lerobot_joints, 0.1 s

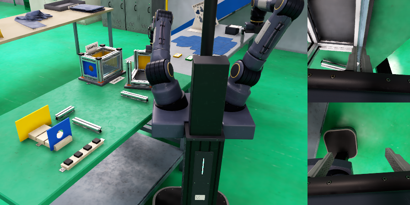R joints -14 -6 -12 106 -22 82 5, 333 -296 351, 0 0 -100, 0 -100 0, 110. L joints -14 61 -36 57 8 81 -16, 569 244 138, -27 4 -96, -14 -99 0, 6. Torso joints 595. Base. Camera -1280 177 888, 87 3 -49, 4 -100 0
{"right_j1.pos": -14.4, "right_j2.pos": -6.5, "right_j3.pos": -12.3, "right_j4.pos": 105.7, "right_j5.pos": -21.6, "right_j6.pos": 82.1, "right_j7.pos": 5.5, "right_grip.pos": 100, "left_j1.pos": -14.3, "left_j2.pos": 61.5, "left_j3.pos": -36.4, "left_j4.pos": 57.1, "left_j5.pos": 7.6, "left_j6.pos": 80.9, "left_j7.pos": -16.5, "left_grip.pos": 5, "t1.pos": 594.7, "forward.pos": 0.0, "left.pos": 0.0, "turn_left.pos": 0.0}

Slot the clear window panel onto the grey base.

{"right_j1.pos": -14.4, "right_j2.pos": -6.4, "right_j3.pos": -12.3, "right_j4.pos": 105.6, "right_j5.pos": -21.6, "right_j6.pos": 82.0, "right_j7.pos": 5.5, "right_grip.pos": 100, "left_j1.pos": -14.1, "left_j2.pos": 61.7, "left_j3.pos": -36.3, "left_j4.pos": 57.0, "left_j5.pos": 7.6, "left_j6.pos": 80.7, "left_j7.pos": -16.5, "left_grip.pos": 18, "t1.pos": 594.6, "forward.pos": -0.2, "left.pos": 0.1, "turn_left.pos": 0.0}
